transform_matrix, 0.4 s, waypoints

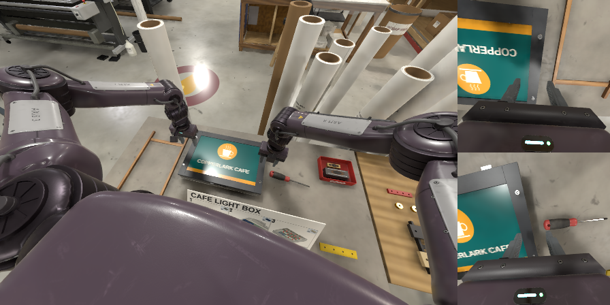R 514 -5 990, 3 1 -100, 5 -100 0, 50. L 457 386 1009, 3 1 -100, -15 99 0, 55. Base. Head 23 57. Camera 122 30 1619, 49 21 -84, 39 -92 0
right matrix: 0.998 0.049 0.027 0.514 0.049 -0.999 0.006 -0.005 0.027 -0.004 -1.000 0.990; gripper: 0.050
left matrix: -0.988 -0.154 0.030 0.457 -0.154 0.988 0.006 0.386 -0.030 0.001 -1.000 1.009; gripper: 0.055
base: 0.000 0.000 0.000
head: 0.399 0.999

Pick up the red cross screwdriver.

right matrix: 0.936 -0.351 0.014 0.514 -0.351 -0.936 0.001 -0.029 0.013 -0.006 -1.000 0.991
left matrix: -0.988 -0.154 0.026 0.458 -0.154 0.988 -0.001 0.365 -0.025 -0.005 -1.000 1.082
